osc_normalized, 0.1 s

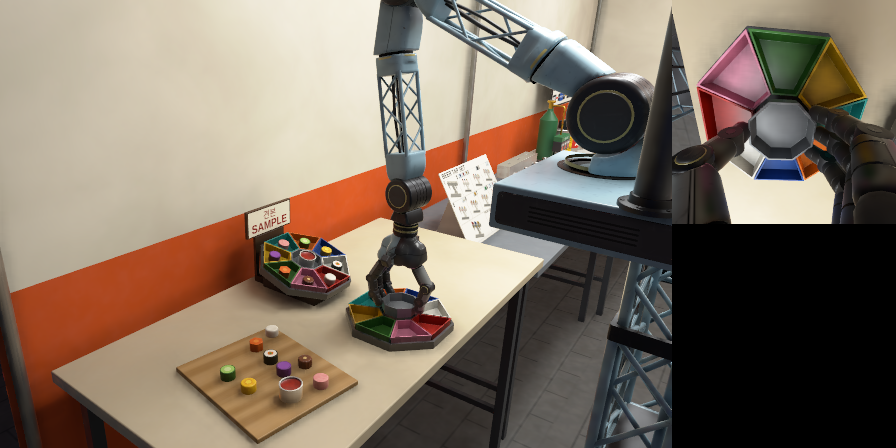R 463 41 68, 3 0 -100, 100 5 3, 82, tips 0 -56 176, 30 41 178, 0 50 178, -30 41 178. Camera -190 1100 717, 59 -73 -34, -77 -64 1

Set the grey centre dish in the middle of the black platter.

[0.005, 0.003, -0.005, 0.000, 0.000, 0.000, 0.11, 0.000, 0.000, 0.000, 0.000, 0.000, 0.000, 0.000, 0.000, 0.000, 0.000, 0.000, 0.000]
